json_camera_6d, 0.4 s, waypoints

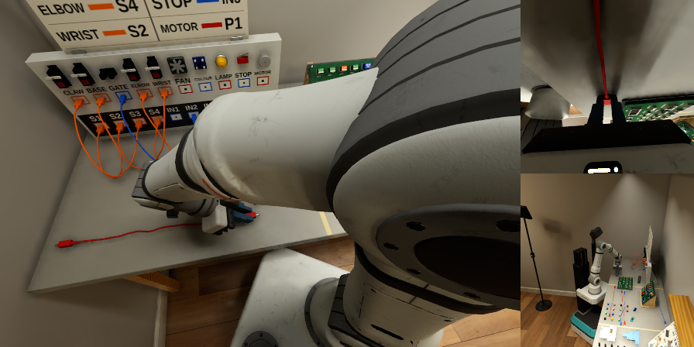R -32 100 515, 60 36 71, -17 -82 55, 13. Base. Head 21 56. Camera 498, 0 -56 -83
{"arm": {"position": [-0.032, 0.100, 0.515], "rotation": [-0.779, 0.454, 0.432, -0.170, -0.817, 0.552], "gripper": 0.013}, "base": [0.000, 0.000, 0.000], "head": [0.365, 0.976]}

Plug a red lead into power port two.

{"arm": {"position": [-0.032, 0.100, 0.518], "rotation": [-0.783, 0.450, 0.428, -0.172, -0.819, 0.547], "gripper": 0.000}, "base": [0.000, 0.000, 0.000], "head": [0.364, 0.976]}
